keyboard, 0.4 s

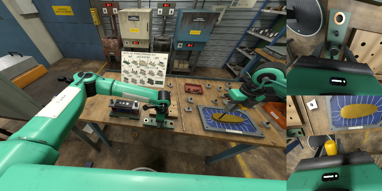R 429 394 281, -1 100 0, 100 1 -5, 19. L 100 565 318, 0 100 -1, 15 1 99, 70. Base. Head 3 46. Camera 609, 0 72 70, 100 0 0

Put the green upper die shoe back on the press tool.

R> x7 L> f25 w1
